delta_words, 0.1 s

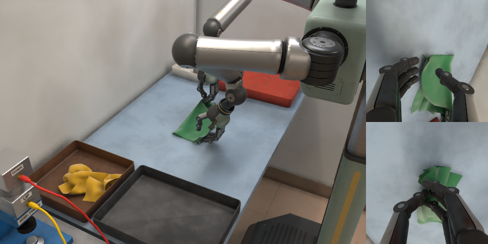R 105 847 1426, 0 100 0, 88 0 -48, 0, tips 0 -5 146, 23 -1 144, 0 11 149, -23 -4 144. L 86 879 1214, -43 87 24, -77 -49 41, 34, tips 0 27 145, 23 -25 146, 0 -25 146, -23 -25 147. Base. Camera 933, 0 56 83, 100 0 0

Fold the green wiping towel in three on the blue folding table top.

R right 0 open 1t500512494i500500500m500487495r500499499 L right 1 down 5 away 1 tipleft 1 open 1t500500500i500500500m500500500r500501500 B500500500
